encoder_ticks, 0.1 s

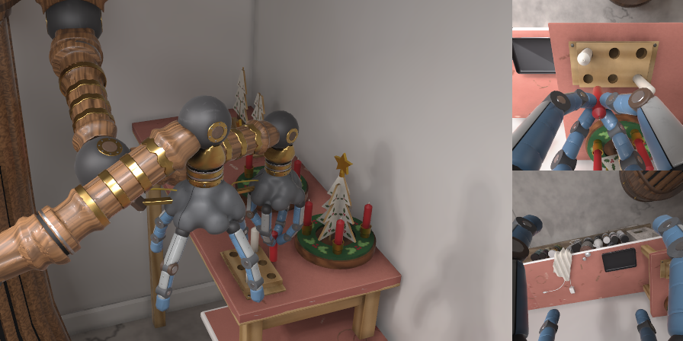R joints 23 73 -66 98 75 -115 -22, 677 -44 343, 0 0 -100, 0 100 0, 195, tips 0 -110 179, 109 0 179, 0 109 179, -109 0 179. L joints -43 75 103 118 -70 -86 -65, 558 369 123, 0 0 -100, -98 -20 0, 14, tips 0 18 178, 16 0 179, 0 -15 178, -18 0 178. Torso joints 459. Base. Camera 1312 -848 1147, -48 72 -51, 82 57 3
2313,2876,1299,3168,2899,735,1798,195,0,-110,179,109,0,179,0,109,179,-109,0,179,1559,2897,3218,3386,1250,1068,1305,14,0,18,178,16,0,179,0,-15,178,-18,0,178,459,0,0,2048

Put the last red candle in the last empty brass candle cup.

2312,2878,1300,3168,2900,734,1798,195,0,-110,179,109,0,179,0,109,179,-109,0,179,1623,2891,3203,3396,1248,1049,1237,0,0,7,172,-1,0,169,0,2,169,-1,0,168,457,0,0,2048
